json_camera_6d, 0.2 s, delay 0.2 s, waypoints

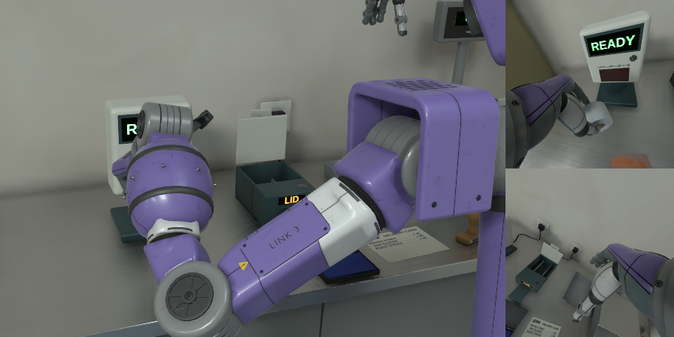R 249 -273 1227, -4 92 38, -37 -37 85, 96, tips 15 -12 123, 21 106 124, 4 106 125, -13 107 122. L -174 54 1127, 13 78 61, 79 29 -55, 24, tips 15 -19 124, 15 -71 125, 6 -45 63, -10 -42 56. Camera 628, 4 -92 -38
{"right": {"position": [0.249, -0.273, 1.227], "rotation": [-0.929, 0.108, -0.354, -0.368, -0.367, 0.854], "gripper": 0.096, "thumb": [0.015, -0.012, 0.123], "index": [0.021, 0.106, 0.124], "middle": [0.004, 0.106, 0.125], "ring": [-0.013, 0.107, 0.122]}, "left": {"position": [-0.174, 0.054, 1.127], "rotation": [0.604, -0.552, 0.575, 0.786, 0.291, -0.545], "gripper": 0.024, "thumb": [0.015, -0.019, 0.124], "index": [0.015, -0.071, 0.125], "middle": [0.006, -0.045, 0.063], "ring": [-0.010, -0.042, 0.056]}}

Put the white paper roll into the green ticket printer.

{"right": {"position": [0.249, -0.273, 1.227], "rotation": [-0.929, 0.108, -0.354, -0.369, -0.367, 0.854], "gripper": 0.096, "thumb": [0.015, -0.012, 0.123], "index": [0.021, 0.106, 0.124], "middle": [0.004, 0.106, 0.125], "ring": [-0.013, 0.107, 0.122]}, "left": {"position": [-0.134, 0.035, 1.151], "rotation": [0.814, -0.392, 0.428, 0.567, 0.378, -0.732], "gripper": 0.009, "thumb": [0.016, -0.033, 0.122], "index": [0.017, -0.057, 0.122], "middle": [0.006, -0.045, 0.063], "ring": [-0.010, -0.042, 0.056]}}
